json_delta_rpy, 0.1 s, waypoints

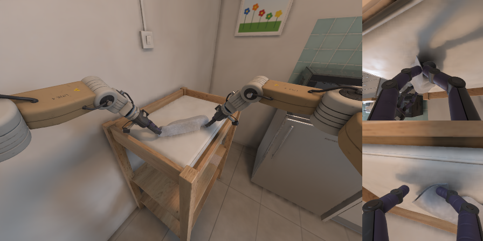R 648 -281 928, 60 16 -79, -56 79 -26, 46, tips 0 -32 146, 0 31 147. L 590 11 945, 22 -56 -80, 93 36 1, 0, tips 0 7 146, 0 -8 147. Head -10 33. Camera 119 -17 1305, 82 -15 -55, -17 -98 0

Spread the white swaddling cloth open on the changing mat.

{"right": {"position": {"x": 0.1, "y": 0.1, "z": -1.9}, "rotation": {"roll": -0.2, "pitch": 0.0, "yaw": 0.0}, "grip": 0.40, "thumb": {"thumb_x": 0.0, "thumb_y": -0.1, "thumb_z": 0.0}, "index": {"index_x": 0.0, "index_y": 3.1, "index_z": 0.8}}, "left": {"position": {"x": -1.5, "y": 3.5, "z": 0.6}, "rotation": {"roll": 0.0, "pitch": 0.1, "yaw": 0.0}, "thumb": {"thumb_x": 0.0, "thumb_y": -29.6, "thumb_z": -19.7}, "index": {"index_x": 0.0, "index_y": 41.9, "index_z": -30.9}}, "head": {"pan": 0.4, "tilt": 0.6}}
